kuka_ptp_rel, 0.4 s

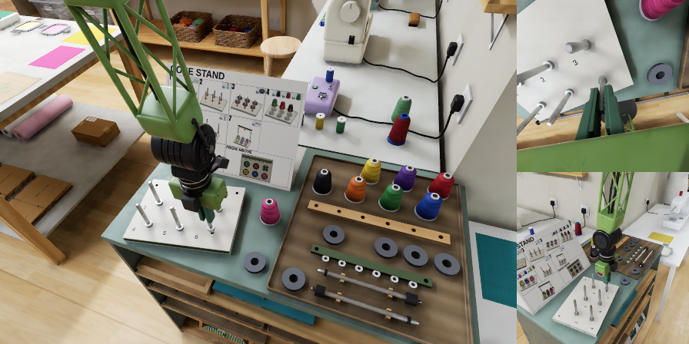R joints -12 52 120 0 9 0, 730 144 79, 0 0 -100, 21 -98 0, 8. Torso joints 855. Camera 462 -209 683, 55 40 -73, 54 -84 -6

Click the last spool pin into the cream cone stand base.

PTP_REL {A1 0.08, A2 0.85, A3 -0.14, A4 0.10, A5 -0.70, A6 -0.18}
GRIP(0.0)
